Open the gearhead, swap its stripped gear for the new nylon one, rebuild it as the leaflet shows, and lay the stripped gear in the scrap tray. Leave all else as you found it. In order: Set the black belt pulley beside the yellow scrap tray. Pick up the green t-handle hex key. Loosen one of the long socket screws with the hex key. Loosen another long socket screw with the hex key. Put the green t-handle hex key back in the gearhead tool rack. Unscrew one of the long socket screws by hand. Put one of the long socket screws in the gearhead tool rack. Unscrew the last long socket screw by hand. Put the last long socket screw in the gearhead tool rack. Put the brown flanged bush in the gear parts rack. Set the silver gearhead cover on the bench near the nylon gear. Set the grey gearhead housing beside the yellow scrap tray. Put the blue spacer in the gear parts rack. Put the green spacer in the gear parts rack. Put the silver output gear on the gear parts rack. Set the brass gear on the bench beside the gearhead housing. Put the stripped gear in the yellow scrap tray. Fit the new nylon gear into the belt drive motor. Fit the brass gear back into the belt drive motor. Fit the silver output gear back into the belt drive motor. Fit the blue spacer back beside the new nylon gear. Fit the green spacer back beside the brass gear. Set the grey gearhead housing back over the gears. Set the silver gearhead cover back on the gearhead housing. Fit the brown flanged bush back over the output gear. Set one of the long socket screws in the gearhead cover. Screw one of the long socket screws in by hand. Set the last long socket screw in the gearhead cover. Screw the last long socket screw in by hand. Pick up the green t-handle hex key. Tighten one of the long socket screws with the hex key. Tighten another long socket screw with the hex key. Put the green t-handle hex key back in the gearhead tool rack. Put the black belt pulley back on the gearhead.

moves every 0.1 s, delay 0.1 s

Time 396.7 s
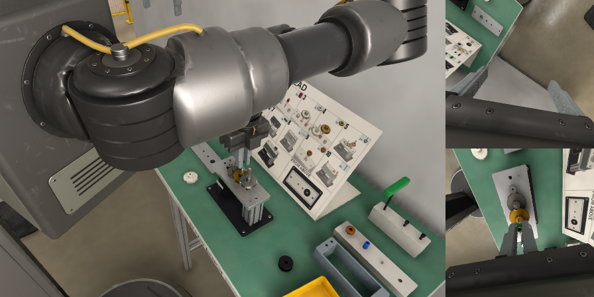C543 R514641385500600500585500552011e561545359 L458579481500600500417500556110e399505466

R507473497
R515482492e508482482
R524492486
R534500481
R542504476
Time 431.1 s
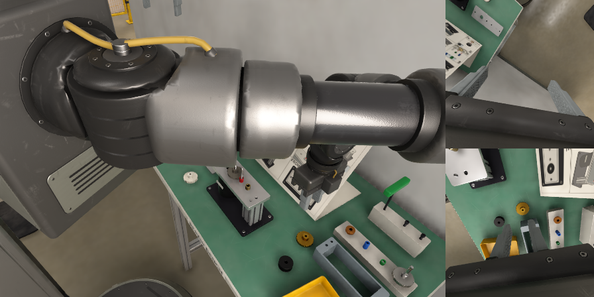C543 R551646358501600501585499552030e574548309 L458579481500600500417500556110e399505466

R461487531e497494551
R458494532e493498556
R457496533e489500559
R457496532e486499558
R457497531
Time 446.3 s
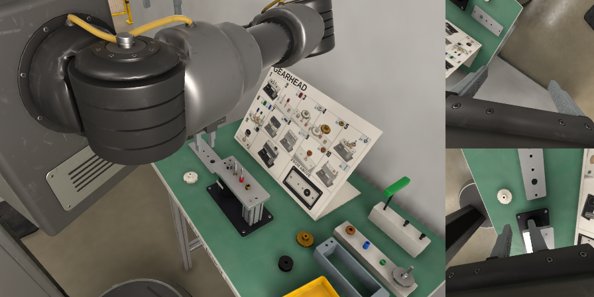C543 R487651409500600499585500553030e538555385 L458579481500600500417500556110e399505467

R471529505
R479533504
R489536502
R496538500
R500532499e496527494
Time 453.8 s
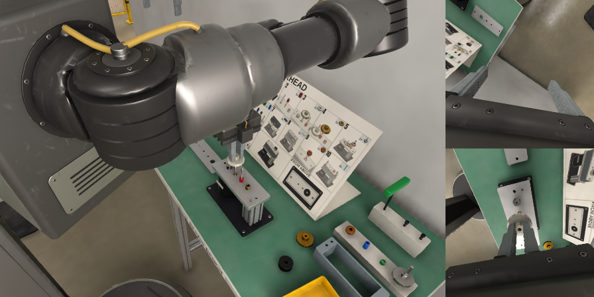C543 R510642390500600500585500552014e557545366 L458579481500600500417500556110e399505466

R500501501
hold
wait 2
R500500500
R500502500
R500503500
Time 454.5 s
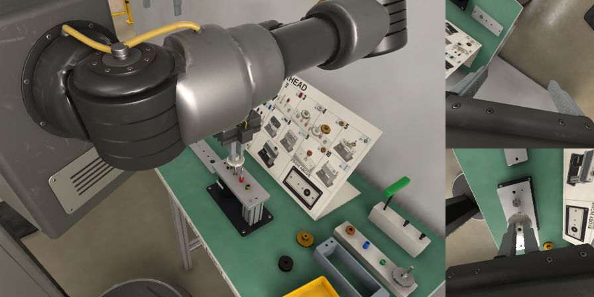C543 R510643391500600500585500552014e557545366 L458579481500600500417500556110e399505466

R500503500501500500500
R500503500
R500503500
R500504500
R500503500
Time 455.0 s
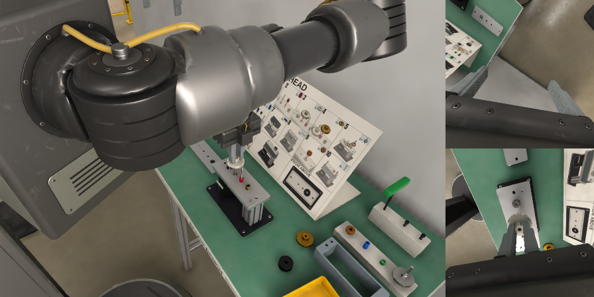C543 R510644391500600501585500552014e557546365 L458579481500600500417500556110e399505466

R500504500
R500504500
R500505500
R500505500
R500506500
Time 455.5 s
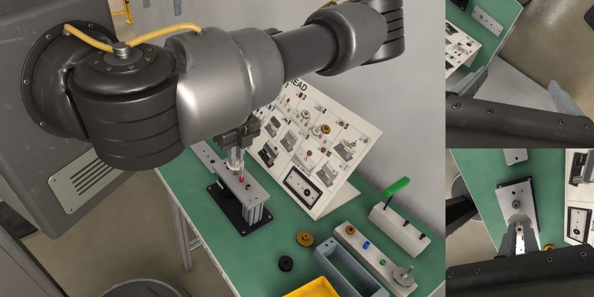C543 R510647391500600501585500552014e557548365 L458579481500600500417500556110e399505466

R500506500
R500506500
R501506500
R501505500
R501505500
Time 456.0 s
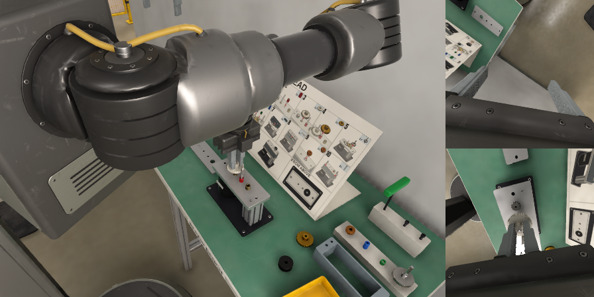C543 R510650391500600501585500552014e557551365 L458579481500600500417500556110e399505466

R500499500
hold
hold
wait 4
R500502500
R500503500
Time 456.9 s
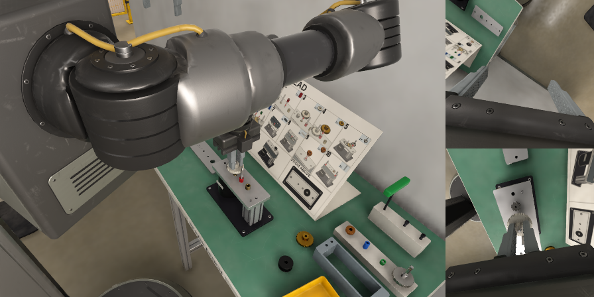C543 R510650391500600501585500552014e557551365 L458579481500600500417500556110e399505466

R500505500
R500505500
R500505501
R500504501
R500504500
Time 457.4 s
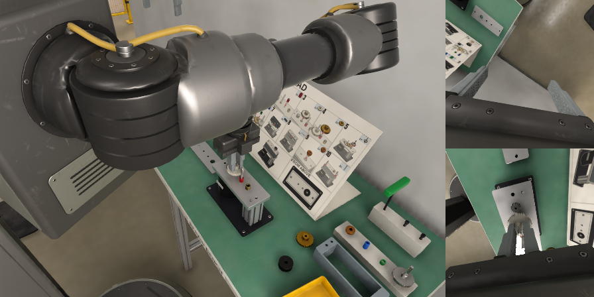C543 R510652391500600500585500552014e557553366 L458579481500600500417500556110e399505466

R500503500
R500503500
R500503500
hold
R500502500
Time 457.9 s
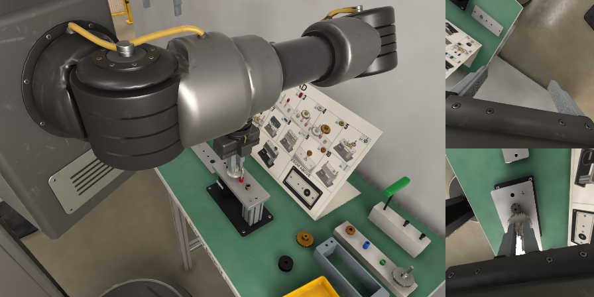C543 R510654391500600500585500552014e557554366 L458579481500600500417500556110e399505466

R500502500
R500503500
R500503500
R500503500
R500503500
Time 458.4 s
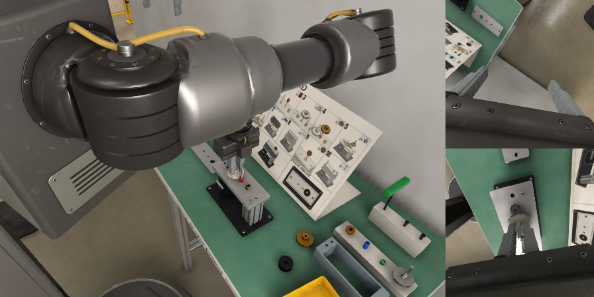C543 R510655391500600501585500552014e557555366 L458579481500600500417500556110e399505466

hold
R500502500
R500503500
R500500500
hold
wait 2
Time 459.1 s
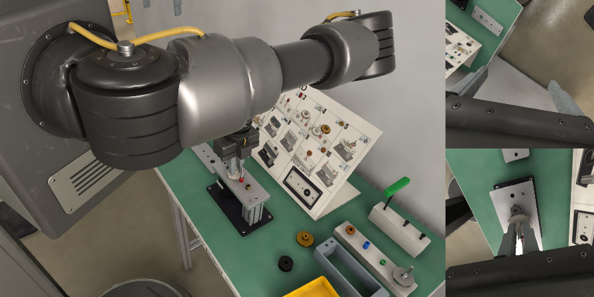C543 R510655391500600501585500552014e556556366 L458579481500600500417500556110e399505466

hold
hold
R500500500500500500516
hold
hold
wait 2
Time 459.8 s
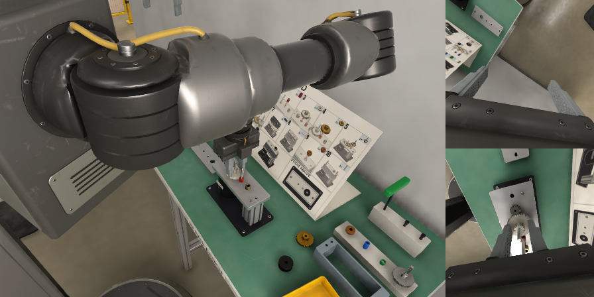C543 R510655391500600501585500552030e557556365 L458579481500600500417500556110e399505466

hold
R500494500
R500487500
R500480500
R499476499
R501473499
R503472497499499500500
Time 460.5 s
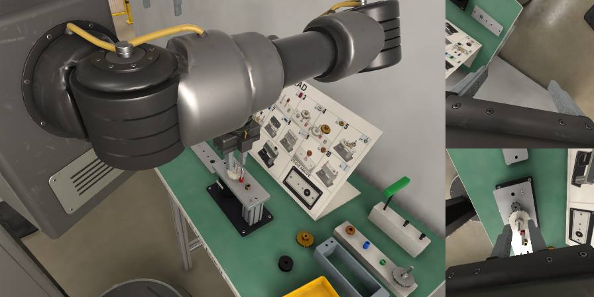C543 R510648391500600501585500552030e557550365 L458579481500600500417500556110e399505466

R509479492
R517488487
R527496480500500500500
R535500474
R542503469e524498448
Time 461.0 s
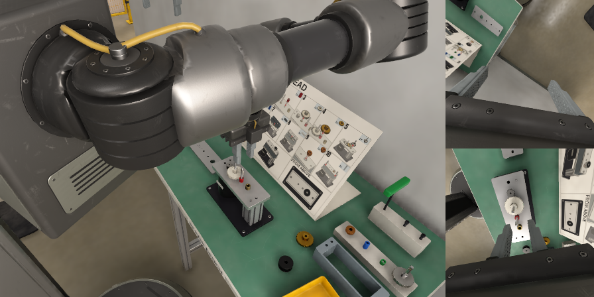C543 R516640386500600500585500553030e562543357 L458579481500600500417500556110e399505466

R545504467e522499443
R546505466e519500440
R545505467e515502439
R544507467e511503441
R542511468e507506446
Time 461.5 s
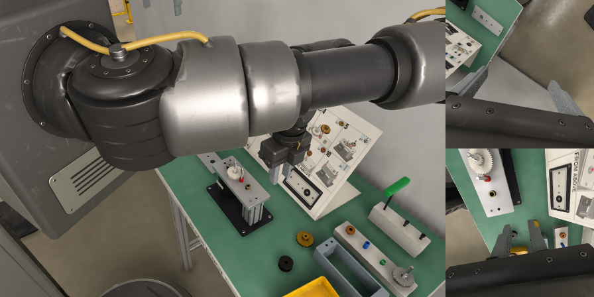C543 R538642370500600500585500553030e572543329 L458579481500600500417500556110e399505466

R538520471e503509457
R532531475
R522540483
R512547491
R504551497
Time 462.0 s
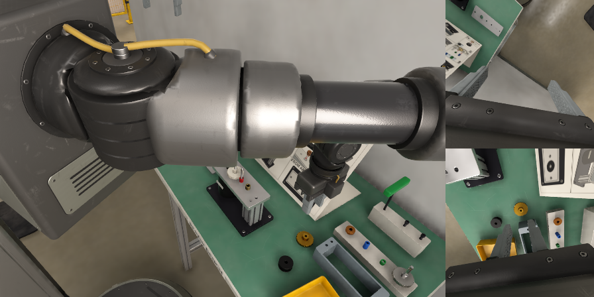C543 R555653356500600500585500553030e574550310 L458579481500600500417500556110e399505466

R500549500
R499538501
R498527501e497520503
R499515500
R499509499
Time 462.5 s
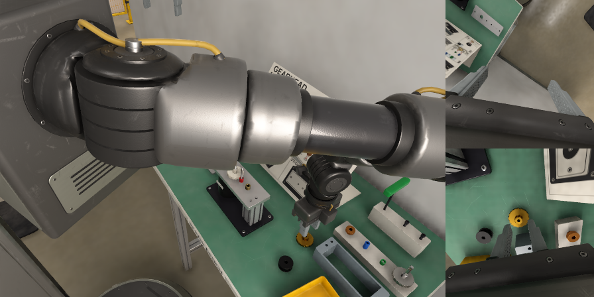C543 R556675356500600500585500553030e572562314 L458579481500600500417500556110e399505466

R500505501
R500505501
R500503501
hold
hold
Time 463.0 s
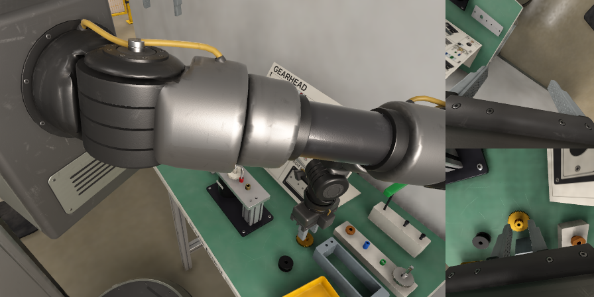C543 R556678356500600500585500553030e572565314 L458579481500600500417500556110e399505466

hold
R500501499
R499504499
R499506499
R499506500
R499506500
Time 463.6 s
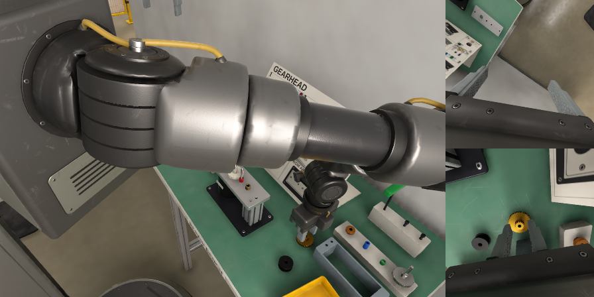C543 R556680355500600500585500553030e571566315 L458579481500600500417500556110e399505466

R499506500
R500505500
R500504500
R499503500
hold
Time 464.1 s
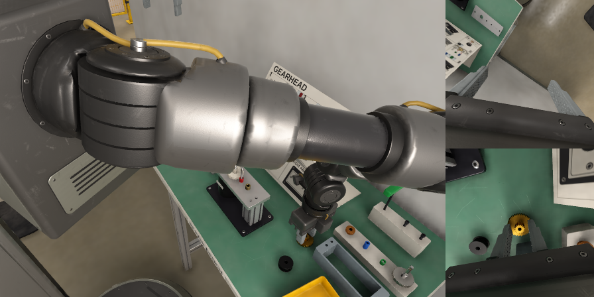C543 R556682355500600500585500553030e571568315 L458579481500600500417500556110e399505466

hold
hold
R500500500500500500470
hold
hold
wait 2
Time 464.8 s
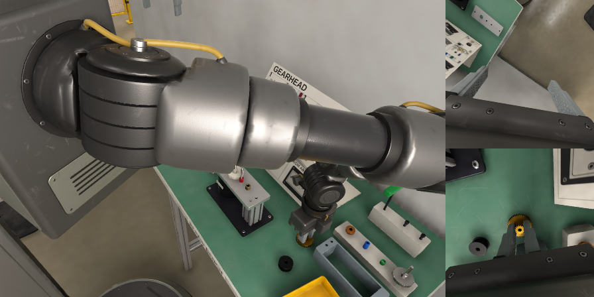C543 R556683355500600500585500553015e571568316 L458579481500600500417500556110e399505466

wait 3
R500495500
R500489500
R501481500
R501473500
R501462499
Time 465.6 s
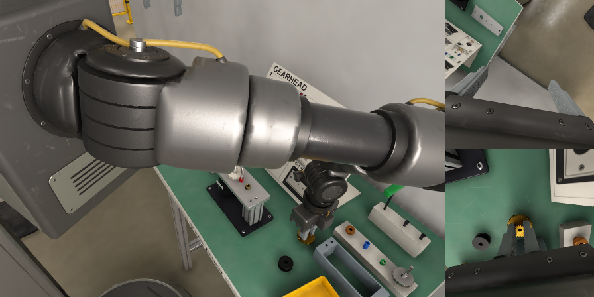C543 R556678355500600500585500553014e572566314 L458579481500600500417500556110e399505466

R501452499
R500448500
R497448503
R490451507e502475500
R483454512499501500500e502475511
